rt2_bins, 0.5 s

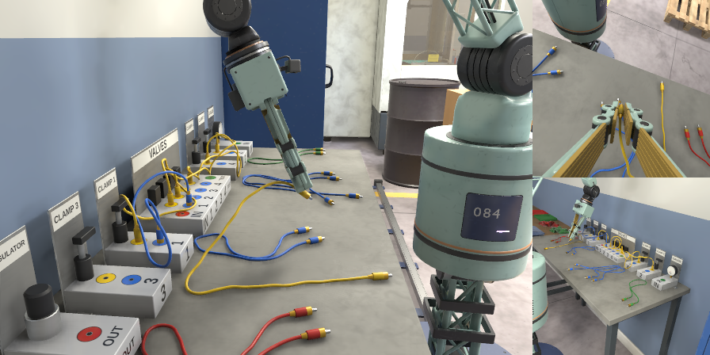R 360 -441 985, 2 40 -92, 97 22 12, 11. Camera 1160 -372 1249, -94 -16 -31, -17 99 -1

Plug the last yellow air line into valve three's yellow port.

0 88 78 146 62 109 108 255
